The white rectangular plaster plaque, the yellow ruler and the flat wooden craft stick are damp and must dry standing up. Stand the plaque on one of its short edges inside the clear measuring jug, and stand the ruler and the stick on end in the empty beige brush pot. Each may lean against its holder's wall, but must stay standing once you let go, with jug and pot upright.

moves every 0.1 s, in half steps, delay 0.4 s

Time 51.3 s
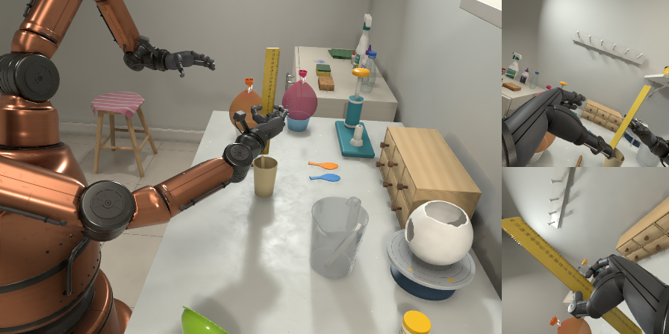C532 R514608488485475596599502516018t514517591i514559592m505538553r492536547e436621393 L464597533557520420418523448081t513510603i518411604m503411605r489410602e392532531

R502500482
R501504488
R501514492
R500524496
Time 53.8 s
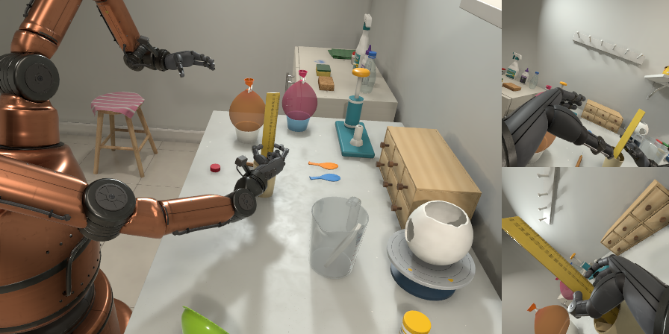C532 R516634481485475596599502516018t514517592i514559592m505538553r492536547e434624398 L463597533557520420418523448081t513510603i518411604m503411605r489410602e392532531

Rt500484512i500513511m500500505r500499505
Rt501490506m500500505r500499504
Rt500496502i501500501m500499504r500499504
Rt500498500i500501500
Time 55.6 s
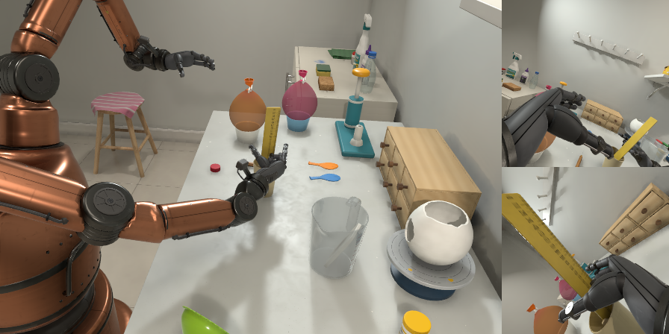C532 R516634477485475596599502516055t512493604i513585605m505536562r492534555e435624394 L464597533557520420418523448081t513510603i518411604m503411605r489410602e392532531

R501498490
R501500490
R501500490
hold
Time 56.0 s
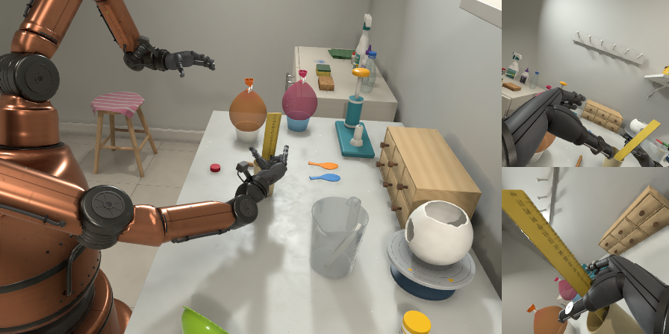C532 R516634475485475596599502516055t512493604i513585605m505536562r492534555e435625392 L464597533557520420418523448081t513510603i518411604m503411605r489410602e392532531

hold
hold
hold
R500498496
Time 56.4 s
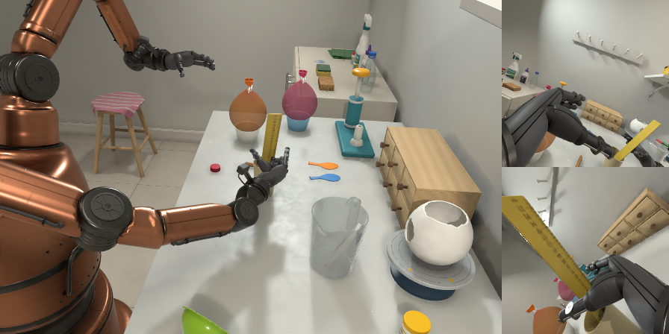C532 R517634473485475596599502516055t512493604i513585605m505536562r492534555e435624391 L464597533557520420418523448081t513510603i518411604m503411605r489410602e392532531

R501498490
R501500488
R501500490
R501500488
R502498486
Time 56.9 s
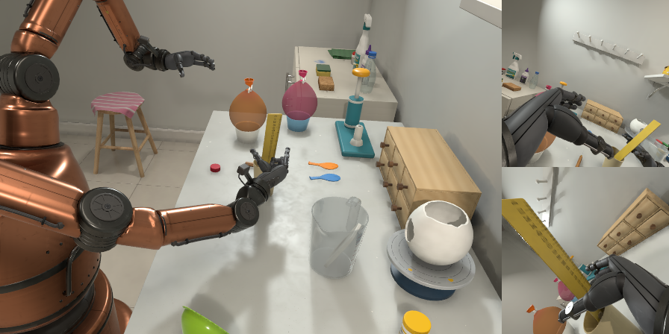C532 R517634472485475596599502516055t512493604i513585605m505536562r492534555e435624391 L464597533557520420418523448081t513510603i518411604m503411605r489410602e392532531

R502498480
R503500476
R504500468
R505500460
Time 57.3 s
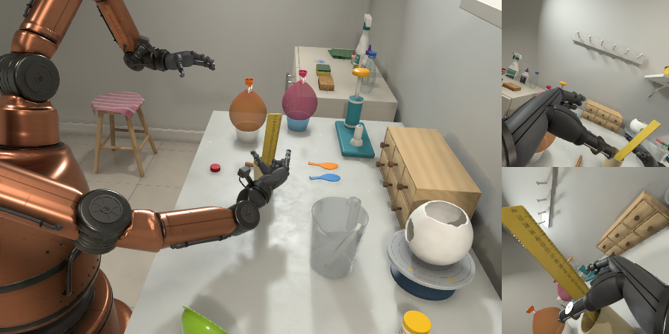C532 R518634469485475596599502516055t512493604i513585605m505536562r492534555e435624389 L464597533557520420418523448081t513510603i518411604m503411605r489410602e392532531

R506498452
R506498446500500498500
R506498446
R508500451
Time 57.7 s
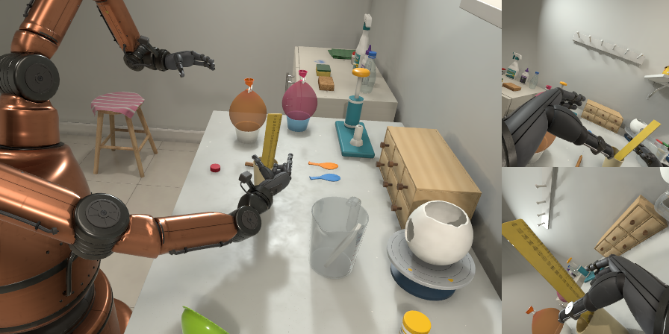C532 R518634463485475596599502516055t512493604i513585605m505536562r492534555e435624385 L464597533557520420418523448081t513510603i518411604m503411605r489410602e392532531

R507500459
R504500466
R502498480
R501498494
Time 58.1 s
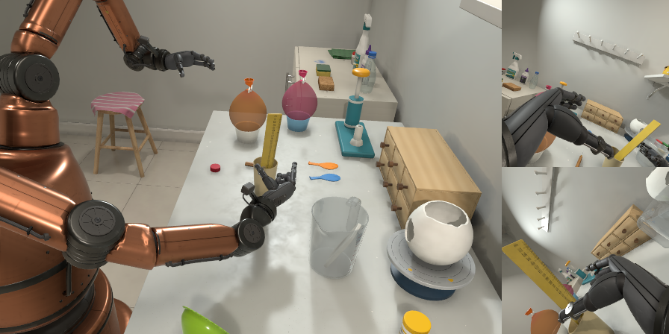C532 R520634452485475596599502516055t512493604i513585605m505536562r492534555e434623379 L464597533557520420418523448081t513510603i518411604m503411605r489410602e392532531

hold
hold
hold
hold
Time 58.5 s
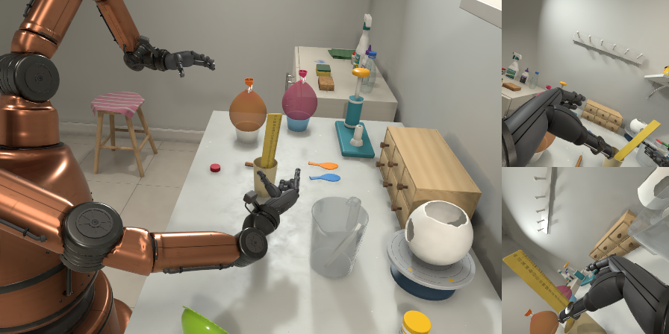C532 R521634447485475596599502516055t512493604i513585605m505536562r492534555e434623377 L464597533557520420418523448081t513510603i518411604m503411605r489410602e392532531

hold
hold
hold
hold
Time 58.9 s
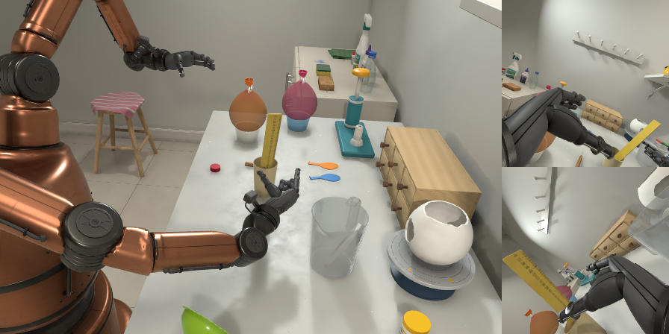C532 R521634447485475596599502516055t512493604i513585605m505536562r492534555e434623377 L464597533557520420418523448081t513510603i518411604m503411605r489410602e392532531

hold
hold
hold
hold
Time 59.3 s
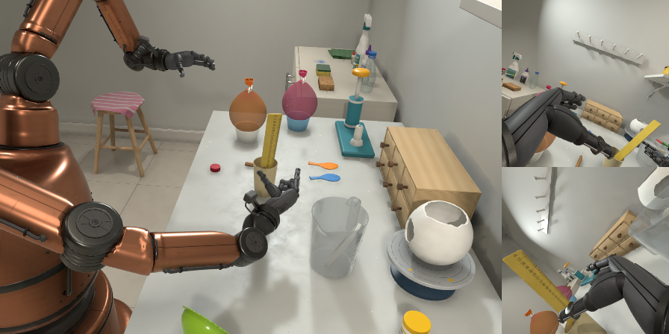C532 R521634447485475596599502516055t512493604i513585605m505536562r492534555e434623377 L464597533557520420418523448081t513510603i518411604m503411605r489410602e392532531

done
